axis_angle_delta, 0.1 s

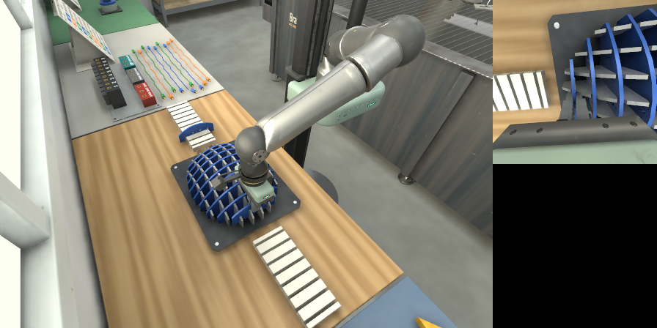R 315 -516 66, 1 0 -100, -100 -1 -1, 4. Base. Camera 662 -721 674, -59 32 -74, 49 87 -2

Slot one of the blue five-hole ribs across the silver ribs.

position: 0.0 0.0 -1.1; gripper: 0.0
